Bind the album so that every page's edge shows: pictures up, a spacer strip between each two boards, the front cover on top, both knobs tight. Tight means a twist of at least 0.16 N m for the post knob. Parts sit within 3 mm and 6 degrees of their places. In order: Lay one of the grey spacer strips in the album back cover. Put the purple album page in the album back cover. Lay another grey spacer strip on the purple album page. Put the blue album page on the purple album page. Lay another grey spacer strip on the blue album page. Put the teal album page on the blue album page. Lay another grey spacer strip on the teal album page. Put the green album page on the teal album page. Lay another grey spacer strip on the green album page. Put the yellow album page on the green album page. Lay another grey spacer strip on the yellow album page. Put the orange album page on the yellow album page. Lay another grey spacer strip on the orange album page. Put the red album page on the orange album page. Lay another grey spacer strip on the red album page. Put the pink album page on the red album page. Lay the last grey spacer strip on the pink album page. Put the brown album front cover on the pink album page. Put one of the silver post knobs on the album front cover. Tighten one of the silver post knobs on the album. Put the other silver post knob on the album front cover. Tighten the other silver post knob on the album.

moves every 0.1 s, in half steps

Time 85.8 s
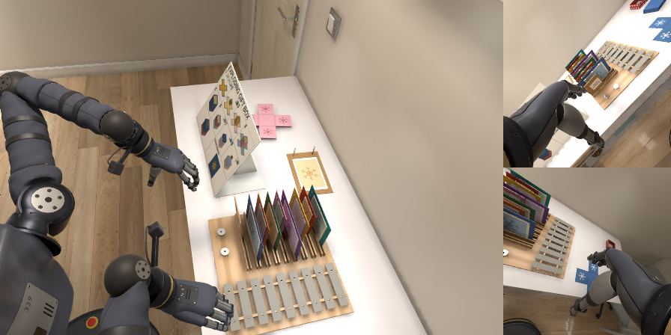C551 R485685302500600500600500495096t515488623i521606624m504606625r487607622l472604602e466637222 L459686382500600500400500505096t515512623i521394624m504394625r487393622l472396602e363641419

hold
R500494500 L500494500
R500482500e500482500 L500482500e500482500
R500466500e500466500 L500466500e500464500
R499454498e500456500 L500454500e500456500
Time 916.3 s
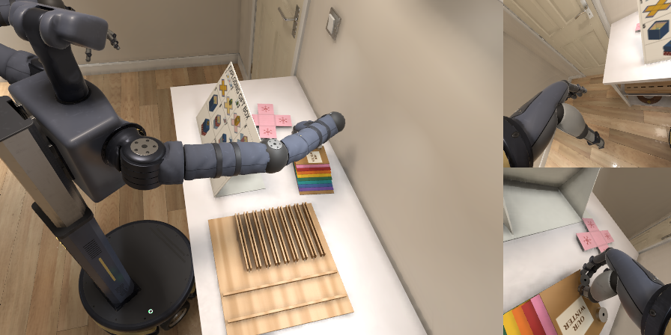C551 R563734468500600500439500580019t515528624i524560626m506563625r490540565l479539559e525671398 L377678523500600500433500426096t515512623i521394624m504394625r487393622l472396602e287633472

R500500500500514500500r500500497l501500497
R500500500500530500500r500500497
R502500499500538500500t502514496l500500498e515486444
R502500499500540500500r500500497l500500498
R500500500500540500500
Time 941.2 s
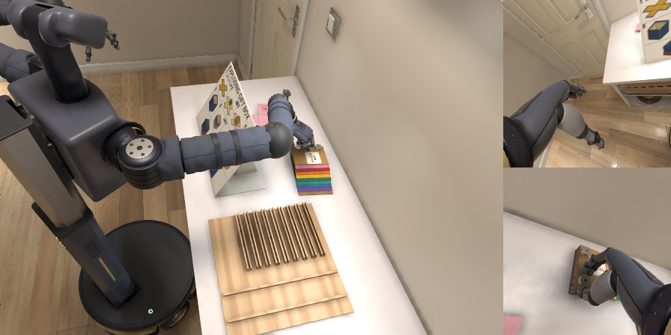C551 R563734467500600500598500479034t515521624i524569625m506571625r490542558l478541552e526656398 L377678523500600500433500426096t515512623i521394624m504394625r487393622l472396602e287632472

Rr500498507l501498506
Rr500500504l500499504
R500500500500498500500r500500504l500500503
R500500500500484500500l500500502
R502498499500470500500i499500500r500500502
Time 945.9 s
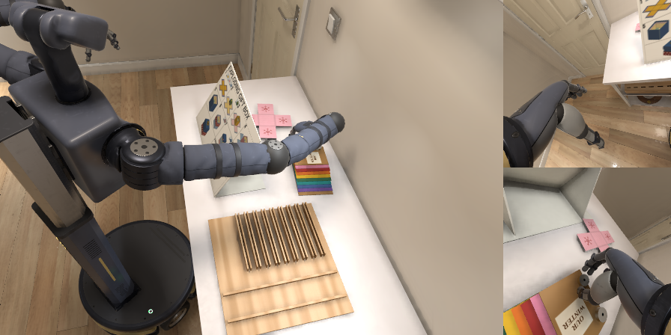C551 R562734467500600501439499579032t515523624i523570625m507570625r490540566l479539559e526670396 L377678523500600500433500426096t515512623i521394624m504394625r487393622l472396602e287633472

Ri500496500m500495500
Rt500503500i500496500m500495500
Rt500503500i500495500m500495500
Rt500503500i500496500m500495500
Rt500503500i500495500m500495500
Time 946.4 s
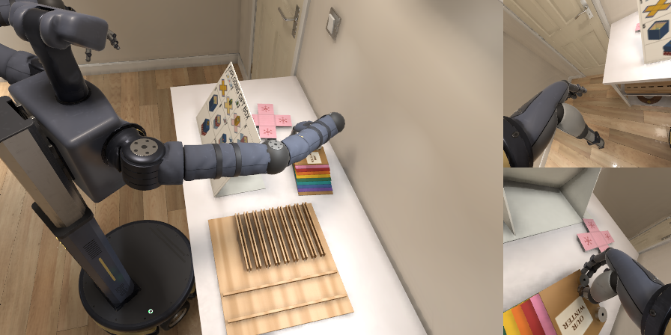C551 R562734467500600501439499579022t515526624i523564625m506563625r490540566l479539559e526670396 L377678523500600500433500426096t515512623i521394624m504394625r487393622l472396602e287633472

Rt500498500i500495500m500500499
R500500500500508500500i500495500m500501499
R502500499500522500500t500505499i500499499m500497499
R504500499500534500500t501510498i499498498m500494498r500500497l500500498
R501500498500540500500t500507499i499499499m500496499l500500497
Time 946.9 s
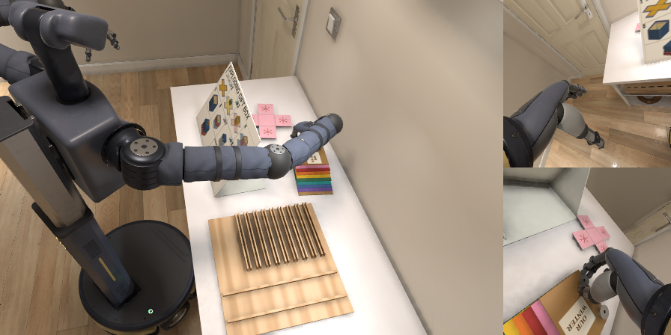C551 R562734467500600500451500587020t515527624i524561625m507561625r490540565l479539559e527669390 L377678523500600500433500426096t515512623i521394624m504394625r487393622l472396602e287633472

R499500498500540500500t501506499i499497499m499495499r500500497e509484452
R500500500500538500500t501507499i500496499m499495498r500500497l501500497
R502500499500538500500t502508499m499494498r500500497
R501500498500540500500t502510498i499496499m500494498r500500497l501501498
R501500498500540500500i499496499m500494498r500500497l500500498
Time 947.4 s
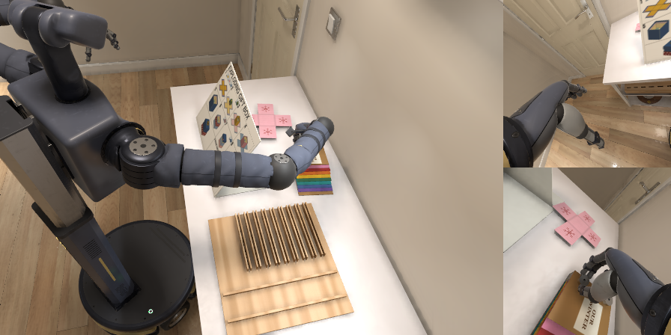C551 R563734467500600500486500599018t515528624i524561625m506561625r490540560l480539555e529666379 L377678523500600500433500426096t515512623i521394624m504394625r487393622l472396602e287632472

R502500499500538500500l500500498
R500500500500538500500i499494498m500493497r500501498l500500498e501472483
R500500500500538500500t501510497 Le500502500
R500500500500538500500t501511497r499501499l500501499
R499500498500540500500r499501499e501468498 Le500506500
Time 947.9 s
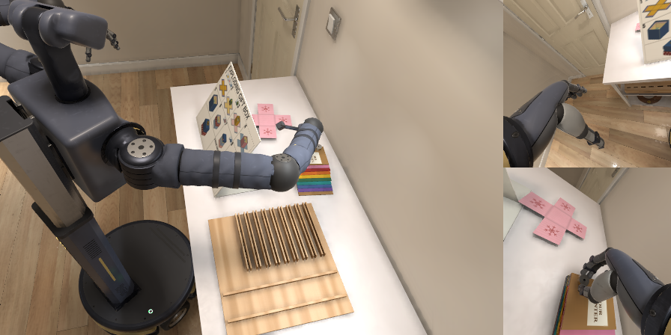C551 R563734467500600500521500598018t515528624i524561625m506560625r490541558l479540552e529660375 L377678523500600500433500426096t515512623i521394624m504394625r487393622l472396602e287632472

R500500500500540500500
R500500500500538500500
R500500500500538500500r500501499l500501499
R500500500500540500500
R499500498500540500500
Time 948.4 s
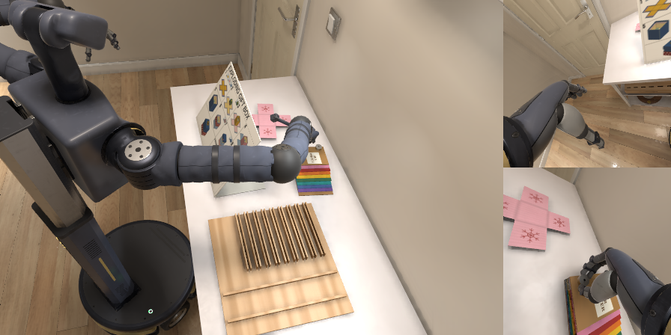C551 R563734467500600500554500584018t514528624i524561625m506560625r490542556l478541551e529652376 L377678523500600500433500426096t515512623i521394624m504394625r487393622l472396602e287632472

R499500498500540500500
R500500500500540500500e500496515
R500500500500540500500 Le500500500
R500500500500540500500
R498500501500540500500e498498521
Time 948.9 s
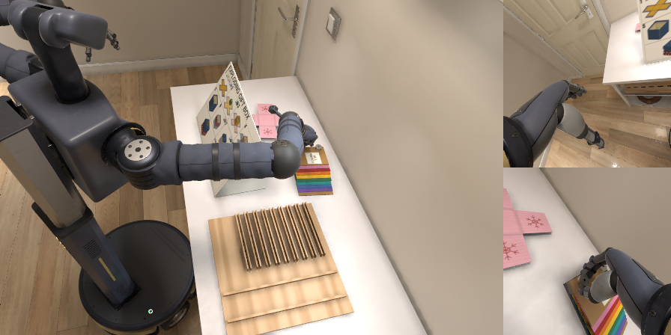C551 R563734467500600500580500560018t514528624i524561625m506560625r490542556l478541551e529652379 L377678523500600500433500426096t515512623i521394624m504394625r487393622l472396602e287632472

R498500501500538500500
R498500499500538500500
R498500499500538500500
R500500500500538500500
R500500500498538501500
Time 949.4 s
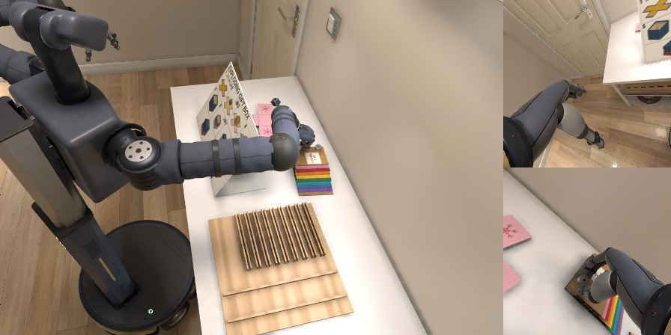C551 R563734467500600500596499528018t514528624i524560625m506560625r490542556l478541551e529652386 L377678523500600500433500426096t515512623i521394624m504394625r487393622l472396602e287633472

R498500501498540501500e495498533
R498500501500540500500
R498500501500538500500
R499500498500538500500t503511497m500493497r500501499l500501500
R499500498500538500500
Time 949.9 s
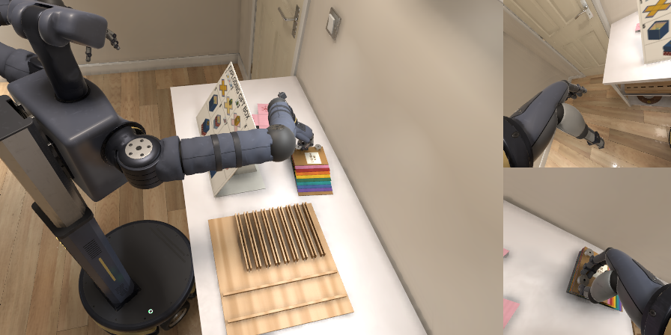C551 R563734466500600500600500492018t515528624i524561625m506560625r490542556l478542551e527654394 L377678523500600500433500426096t515512623i521394624m504394625r487393622l472396602e287631472

R498500499500530500500e493500527
R498500501 Le500508500
R500500500500504500500
hold
hold
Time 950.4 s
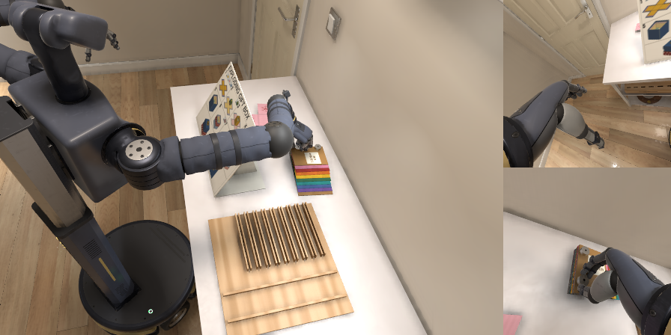C551 R562734466500600500598500478018t515528624i524561625m506560625r490543556l478542551e527654398 L377678523500600500433500426096t515512623i521394624m504394625r487393622l472396602e287632472

hold
Rt501506499i499498500m500497499
Rt500501500i500500501m500500501
Rt500499500i500501500m500502500
Rt500497500i500503500m500503500
Rt500496500i500504499m500504499
Rt500492500i500510500m500511500r500499502l500499501
Rt500494500i500510500m500511500r500497503l501498505
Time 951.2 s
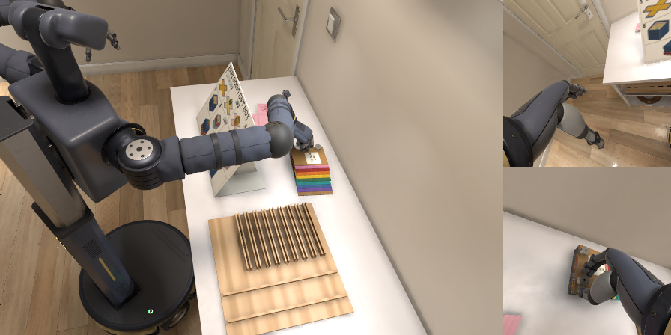C551 R563734466500600500598500478029t515522624i524567625m506566625r490543556l478542551e527654398 L377678523500600500433500426096t515512623i521394624m504394625r487393622l472396602e287632472

Rt500497500r500498506l500498503
Rr500499504l501498505
Rl500499504
R500500500500492500500r500500502l501499504
R500500500500476500500r500500502e504488484
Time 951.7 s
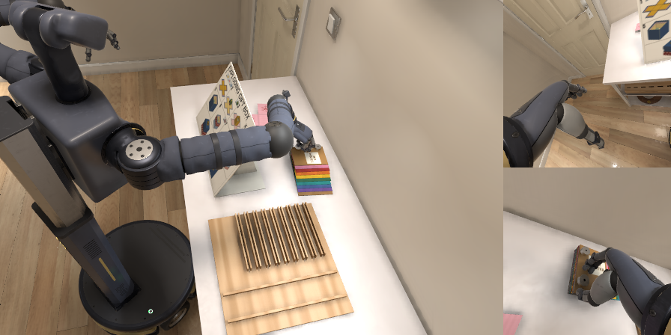C551 R562734467500600500598500481040t515519624i524574625m506574625r490540562l478539558e527654397 L377678523500600500433500426096t515512623i521394624m504394625r487393622l472396602e287632472

R500500500500464500500r500500502l500500502
R502498499500462500500r500500502l500500501
R502500499500462500500r500500502
R502500499500462500500r500500502
R500500500500462500500
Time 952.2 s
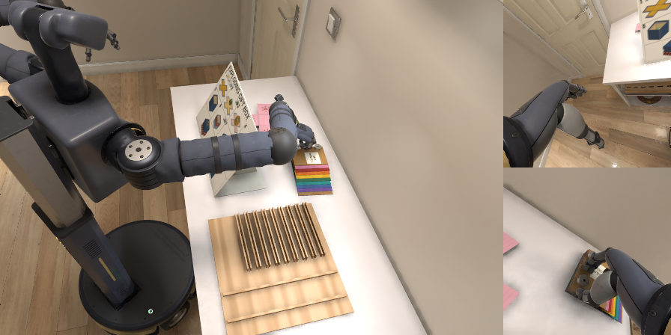C551 R563734467500600500599500515040t515519624i524574625m506574625r490540565l479539560e528653389 L377678523500600500433500426096t515512623i521394624m504394625r487393622l472396602e287632472

R500498500500460500500
R500498500500462500500e502494472
R500500500502462499500 Le500500500
R498500501500462500500
R500498500501462502500
